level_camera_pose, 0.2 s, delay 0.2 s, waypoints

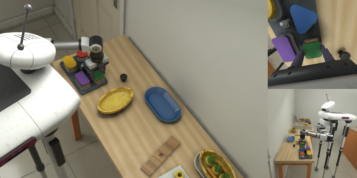R -128 1362 1145, 0 100 0, 83 0 55, 56. Base. Camera 1418, 4 79 61, 100 -5 0
R468840536500600500583500555056 B500500500

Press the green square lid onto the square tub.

R468841536500600500583500555064
